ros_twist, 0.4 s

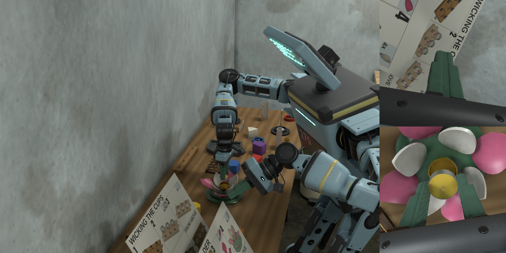R 404 -184 105, 0 2 -100, 56 83 2, 36. L 531 333 341, 82 -8 -57, 56 -4 82, 0. Base. Camera 889 1475 1096, -18 -90 -40, -98 21 -2

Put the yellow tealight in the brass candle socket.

right_twist: {linear: {x: -0.002, y: 0.000, z: -0.018}, angular: {x: 0.00, y: 0.00, z: 0.00}}
right_gripper: {position: 0.000}
left_twist: {linear: {x: 0.000, y: 0.000, z: 0.000}, angular: {x: 0.00, y: 0.00, z: 0.00}}
left_gripper: {position: 0.000}
cmd_vel: {linear: {x: 0.000, y: 0.000}, angular: {z: 0.000}}
